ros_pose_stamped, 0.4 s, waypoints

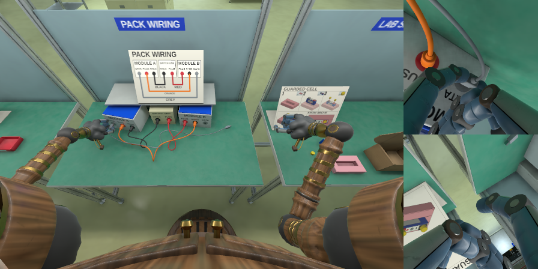R 620 -441 204, 65 30 -70, 63 30 72, 0, tips 0 34 114, 25 0 179, -1 -8 139, -25 0 179. L 705 616 64, 70 -13 -71, -65 31 -69, 0, tips 0 -34 114, 16 -1 180, -1 9 139, -17 3 181. Base. Head 0 56. Camera 106 2 878, 56 0 -83, 0 -100 0
right_pose: {position: {x: 0.6202, y: -0.4407, z: 0.2044}, orientation: {x: 0.495, y: 0.777, z: 0.327, w: 0.210}}
right_gripper: {position: 0.0000}
right_thumb: {thumb_x: 0.0000, thumb_y: 0.0344, thumb_z: 0.1144}
right_index: {index_x: 0.0250, index_y: -0.0002, index_z: 0.1794}
right_middle: {middle_x: -0.0006, middle_y: -0.0082, middle_z: 0.1391}
right_ring: {ring_x: -0.0249, ring_y: -0.0003, ring_z: 0.1790}
left_pose: {position: {x: 0.7047, y: 0.6158, z: 0.0639}, orientation: {x: -0.522, y: 0.762, z: -0.269, w: 0.272}}
left_gripper: {position: 0.0000}
left_thumb: {thumb_x: 0.0000, thumb_y: -0.0343, thumb_z: 0.1142}
left_index: {index_x: 0.0156, index_y: -0.0008, index_z: 0.1805}
left_middle: {middle_x: -0.0005, middle_y: 0.0085, middle_z: 0.1387}
left_ring: {ring_x: -0.0169, ring_y: 0.0027, ring_z: 0.1808}
base: {forward: 0.0000, left: 0.0000, turn_left: 0.000}
head: {pan: 0.001, tilt: 0.978}

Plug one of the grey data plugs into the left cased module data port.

right_pose: {position: {x: 0.6199, y: -0.4407, z: 0.2045}, orientation: {x: 0.495, y: 0.777, z: 0.327, w: 0.210}}
right_thumb: {thumb_x: 0.0000, thumb_y: 0.0344, thumb_z: 0.1209}
right_index: {index_x: 0.0255, index_y: -0.0002, index_z: 0.1796}
right_middle: {middle_x: 0.0000, middle_y: -0.0156, middle_z: 0.1272}
right_ring: {ring_x: -0.0254, ring_y: -0.0003, ring_z: 0.1795}
left_pose: {position: {x: 0.7122, y: 0.6147, z: 0.0655}, orientation: {x: -0.522, y: 0.762, z: -0.269, w: 0.273}}
left_thumb: {thumb_x: 0.0000, thumb_y: -0.0336, thumb_z: 0.1207}
left_index: {index_x: 0.0035, index_y: -0.0006, index_z: 0.1745}
left_middle: {middle_x: -0.0003, middle_y: 0.0164, middle_z: 0.1268}
left_ring: {ring_x: -0.0055, ring_y: -0.0002, ring_z: 0.1755}
base: {forward: 0.0001, left: 0.0002, turn_left: 0.000}
